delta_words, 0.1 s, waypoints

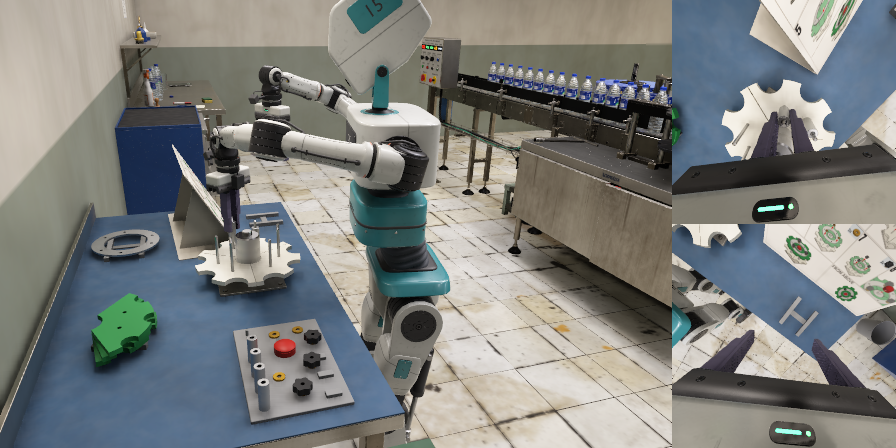R -208 440 1742, 0 100 0, -73 0 69, 108. L -294 566 1396, 0 100 0, 53 0 85, 21. Base. Camera 699, 0 37 93, 100 -1 0

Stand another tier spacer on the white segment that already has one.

R right 0 tipaway 0 L right 1 down 23 away 1 tipaway 0 close 21 B500500500
